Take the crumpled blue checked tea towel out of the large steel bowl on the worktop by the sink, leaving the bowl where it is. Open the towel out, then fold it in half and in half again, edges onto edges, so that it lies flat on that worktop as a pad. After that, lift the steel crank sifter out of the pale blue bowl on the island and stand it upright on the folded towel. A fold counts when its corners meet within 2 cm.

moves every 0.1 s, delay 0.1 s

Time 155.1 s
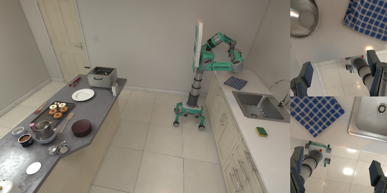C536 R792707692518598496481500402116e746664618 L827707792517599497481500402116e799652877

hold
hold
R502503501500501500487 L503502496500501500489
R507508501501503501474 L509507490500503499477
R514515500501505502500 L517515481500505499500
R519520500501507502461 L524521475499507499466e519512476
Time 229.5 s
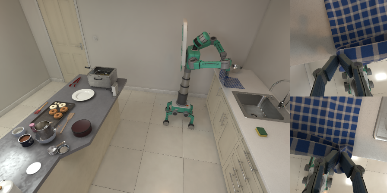C536 R792740716528596495481501402005e730672649 L803740773529596495481500402004e771661855

R491506502499500496500 L491506502499500497500
R485512503498500494500 L486512503498500494500
R481516504498500492500 L481516504498500492500
R478519504498500490500 L478519505498500490500e502505497
R477520504498500490500 L478520505498500490500e504509497
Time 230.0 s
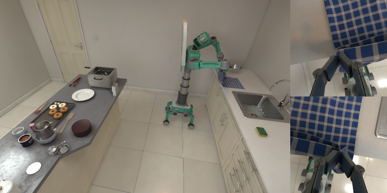C536 R784748717540591492481500402005e729673647 L795747775540591492481500402004e771661855

R478521504498500491500e503515498 L479522505498500491500
R481521504498500492500 L481521504498500491500
R483521503498500492500 L483520503499500492500
R484520503498500492500 L483520503499500492500
R484519504498500492500 L485519504499500492500
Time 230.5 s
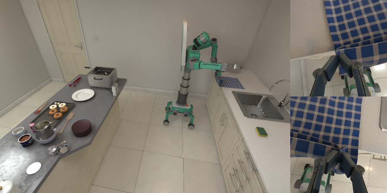C536 R775759718554584490481500402005e732680648 L786759776554584490481500402004e774667851

R485517503498500493500 L486518504498500493500
R489512503499500495500 L489513503499500495500
R493508502499500497500 L492508502499500497500
R495503501 L495503501
R497500501500500499500 L498500501
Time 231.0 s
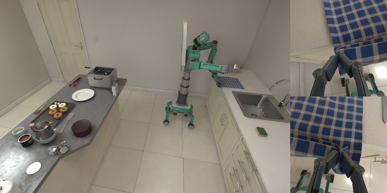C536 R770766719560579488481500402005e734686650 L781766777560579488481500402004e776673846

hold
hold
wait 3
R498499501
R496499501 L498499501
R493499502 L496499502
